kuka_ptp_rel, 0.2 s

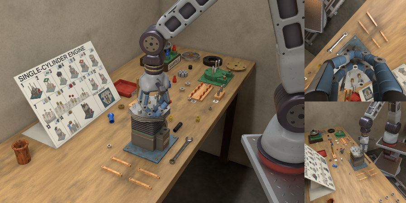R joints 16 14 122 0 44 -32, 702 -121 191, 0 0 -100, 96 27 0, 0, tips 18 -7 144, 18 4 143, -18 11 147, -18 -12 147. Torso joints 399. Base. Camera 752 756 761, -4 -85 -52, -100 5 0

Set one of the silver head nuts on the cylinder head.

PTP_REL {A1 0.77, A2 0.60, A3 -0.91, A4 2.52, A5 0.32, A6 19.90}
GRIP(7.2)
SET_thumb({thumb_x 0.0, thumb_y -8.3, thumb_z 4.8})
SET_index({index_x 0.0, index_y 12.1, index_z 7.0})
SET_middle({middle_x 0.0, middle_y 14.1, middle_z 7.4})
SET_ring({ring_x 0.0, ring_y -13.2, ring_z 7.4})
